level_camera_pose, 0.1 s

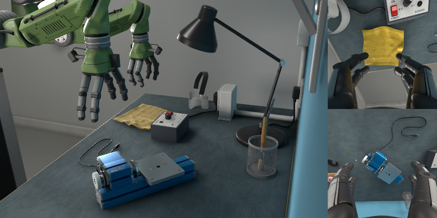R -163 314 803, 0 100 0, 39 0 92, 126, tips 18 -74 147, 18 74 147, -18 74 147, -18 -74 147. L -88 388 1252, 3 100 5, -59 6 -80, 62, tips 18 38 147, 18 -39 147, -18 -39 147, -18 39 147. Camera 555, -1 38 92, 100 4 0
R459578451500600500539500592126t500500500i500500500m500500500r500500500 L478597563503600505441506420062t500500500i500500500m500500500r500500500

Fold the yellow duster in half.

L475602561503600505441506420044t500491500i500512500m500512500r500488500
